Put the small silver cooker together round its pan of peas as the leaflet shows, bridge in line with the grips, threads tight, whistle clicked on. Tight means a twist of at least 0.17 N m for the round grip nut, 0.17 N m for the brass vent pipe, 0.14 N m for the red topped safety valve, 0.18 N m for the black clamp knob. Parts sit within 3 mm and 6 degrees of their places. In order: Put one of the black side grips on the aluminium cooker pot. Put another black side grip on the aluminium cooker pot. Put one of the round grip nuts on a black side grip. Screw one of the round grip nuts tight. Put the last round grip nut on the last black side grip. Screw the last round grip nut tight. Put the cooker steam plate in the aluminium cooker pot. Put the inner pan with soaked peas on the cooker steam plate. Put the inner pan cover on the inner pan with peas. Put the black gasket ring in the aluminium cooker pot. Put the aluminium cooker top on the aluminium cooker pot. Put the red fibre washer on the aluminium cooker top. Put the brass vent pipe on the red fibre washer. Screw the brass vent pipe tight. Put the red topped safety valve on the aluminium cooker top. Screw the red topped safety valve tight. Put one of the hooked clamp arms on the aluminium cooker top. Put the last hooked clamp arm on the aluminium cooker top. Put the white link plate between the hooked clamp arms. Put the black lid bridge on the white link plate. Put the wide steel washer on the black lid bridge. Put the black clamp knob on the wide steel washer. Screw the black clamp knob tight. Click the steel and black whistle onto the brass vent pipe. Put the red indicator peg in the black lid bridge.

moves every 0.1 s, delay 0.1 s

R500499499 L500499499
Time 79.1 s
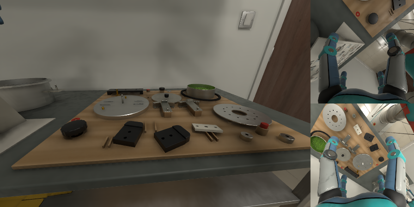C523 R520453310501600499401501487126t500427623i572500623m500572623r428500623e583433296 L423479295500600500599500513126t500573623i573500623m500427623r427500623e371458256 E493522

R500498499 E509499
E533495
E566491
E599486
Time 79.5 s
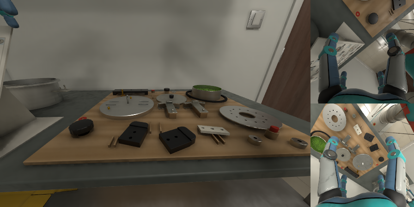C522 R523453309501600499400501491126t500427623i572500623m500572623r428500623e586433292 L426479298500600500600500509126t500573623i573500623m500427623r427500623e373458261 E497522

E623483
E632482
E627483
E607485
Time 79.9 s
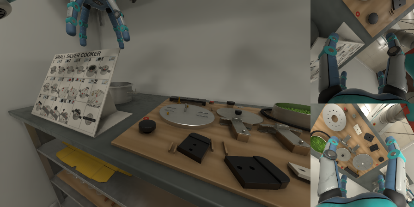C519 R555455293500600499407501537126t500427623i572500623m500572623r428500623e603435250 L463480327499600500593501463126t500573623i573500623m500427623r427500623e399459318 E526518

E574490
hold
hold
hold
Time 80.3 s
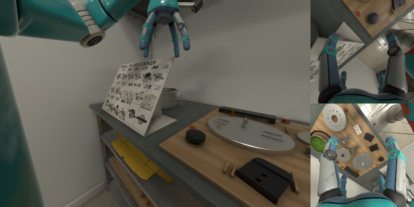C515 R577458264500600499428501569126t500427623i572500623m500572623r428500623e605438206 L504484330499600500572501431126t500573623i573500623m500427623r427500623e442463347 E544515

hold
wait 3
E492493
E469476
E436452
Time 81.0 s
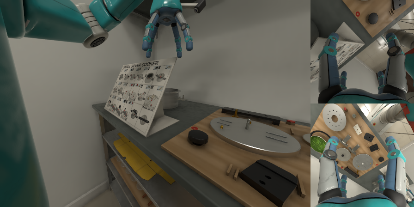C515 R577458263500600499429501571126t500427623i572500623m500572623r428500623e604438204 L506484330499600500571501430126t500573623i573500623m500427623r427500623e444463348 E545515

E405429
E386415
E386414
E404428
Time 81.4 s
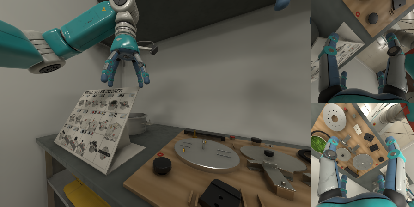C504 R567463286500600499413501549126t500427623i572500623m500572623r428500623e609443237 L480489332499600500587501451126t500573623i573500623m500427623r427500623e415468332 E525500

E437452
hold
hold
hold
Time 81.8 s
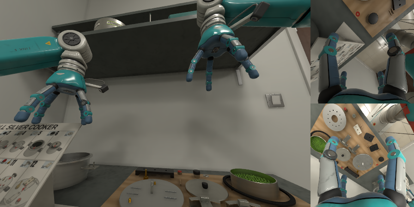C485 R538469307501600499401501511126t500427623i572500623m500572623r428500623e596449279 L440494316499600500599501489126t500573623i573500623m500427623r427500623e381473291 E506486

hold
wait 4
R500499499
Re502498500 Le499497499
Re503496500 L500499499e498495498
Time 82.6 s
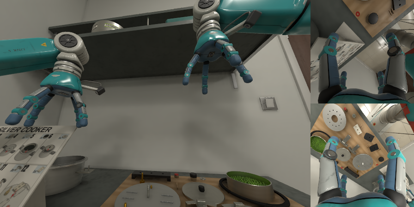C484 R536469309501600499400501509126t500427623i572500623m500572623r428500623e594449281 L438495315499600500600500492126t500573623i573500623m500427623r427500623e379474288 E505485

Re504494500 Le498495498
Re504495501 Le498495498
Re504494501 Le497493498
R500499499e504493500 Le497492497
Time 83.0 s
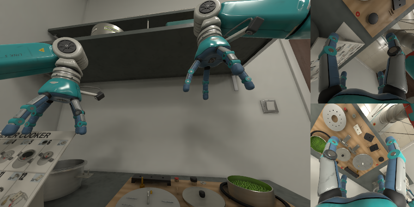C485 R535477308501600499400501509126t500427623i572500623m500572623r428500623e596454281 L438502315499600500600501491126t500573623i573500623m500427623r427500623e377478287 E505485

Re505492500 Le497492497
R500499499e505491501 Le497491497
Re505490501 Le497489497
Re505490501 Le497490497
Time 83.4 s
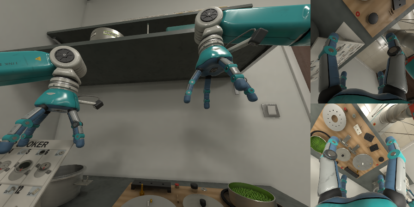C485 R538482307501600499400501510126t500427623i572500623m500572623r428500623e599456279 L440507314499600500600501491126t500573623i573500623m500427623r427500623e379480286 E505485

Re505490501 Le497489497
Re505489501 Le497489497
Re505489501 Le497488497
Re504489501 Le497488497
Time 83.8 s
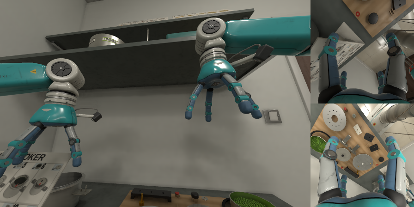C485 R539493305501600499400501509126t500427623i572500623m500572623r428500623e603462279 L441518312499600500600500491126t500573623i573500623m500427623r427500623e379486283 E505485

Re504489501 Le498489497
Re504489501 Le498489497
Re504488501 Le498488497
Re503489501 Le498487497
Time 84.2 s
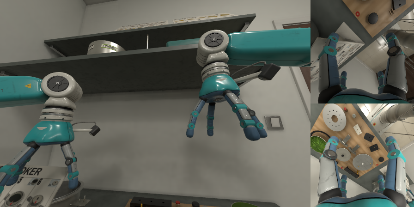C485 R538498309501600499400501509126t500427623i572500623m500572623r428500623e603462283 L440523316499600500600501492126t500573623i573500623m500427623r427500623e376486285 E505485

Re503490501 Le498488498
Re502490501 L500498499e499490498
Re502491501 Le499491498
R500497499e502492501 Le499491498
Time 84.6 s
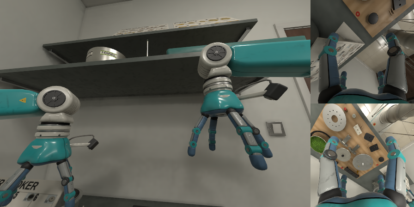C485 R536509307501600499400501507126t500427623i572500623m500572623r428500623e604469282 L439534312499600500600500493126t500573623i573500623m500427623r427500623e375492279 E505485

Re502492501 Le499492499
Re501493500 Le500493499
Re501494500 Le500494499
Re501495500 L500497499e500495499
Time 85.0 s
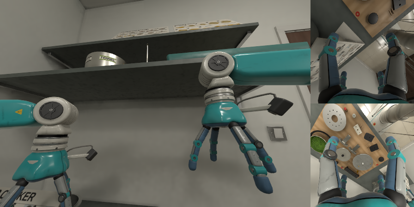C485 R538517309501600499401501510126t500427623i572500623m500572623r428500623e605473283 L440542317499600500600501490126t500573623i573500623m500427623r427500623e375496286 E505485

Re501496501 L500497499e500496500
hold
R499497499
hold
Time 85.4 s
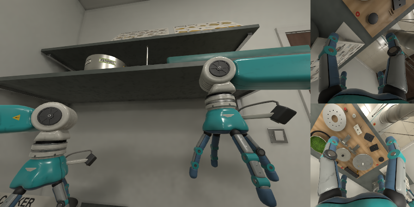C485 R541516310501600499400501509126t500427623i572500623m500572623r428500623e609471285 L443541316499600500600501492126t500573623i573500623m500427623r427500623e379494283 E505485

hold
hold
L500497499 E499504
E494522
E486551
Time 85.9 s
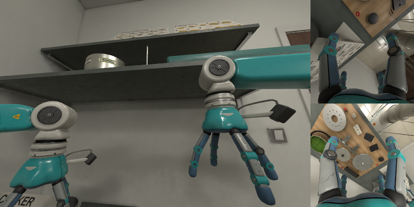C485 R541515310501600499400501509126t500427623i572500623m500572623r428500623e609470285 L443541316499600500600501492126t500573623i573500623m500427623r427500623e379494283 E505486

E477586
E470615
E465633
E464637
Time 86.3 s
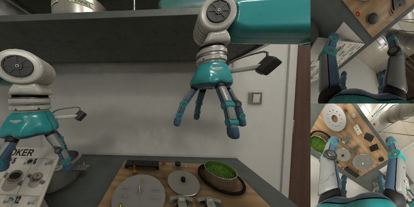C503 R530514308501600499400501501126t500427623i572500623m500572623r428500623e600469288 L432539306499600500600501500126t500573623i573500623m500427623r427500623e371492268 E499507

E466627
E472604
E482570
hold
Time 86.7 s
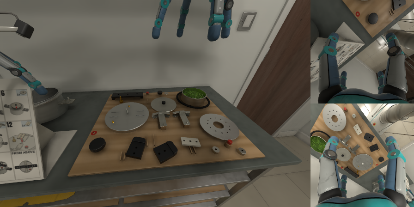C534 R519498311501600499401501486126t500427623i572500623m500572623r428500623e591453302 L423524295500600500599501515126t500573623i573500623m500427623r427500623e367476248 E491537

hold
hold
hold
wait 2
L500498498
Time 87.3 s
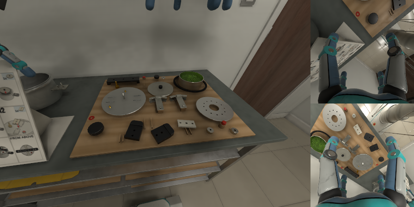C542 R515497314501600499402501483126t500427623i572500623m500572623r428500623e587452307 L419522294500600500598501518126t500573623i573500623m500427623r427500623e366475246 E490542

L500499495500504500500
L500499490500508500500
L499500484500513500500
L499501479500517500500
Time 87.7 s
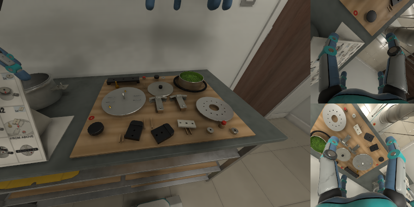C542 R515497314501600499402501483126t500427623i572500623m500572623r428500623e587452307 L419523292499600500600501510126t500573623i573500623m500427623r427500623e365475245 E490542

L498502478500518500500
L498503481500518500500
L498503485500518501500
L497503488500518502500
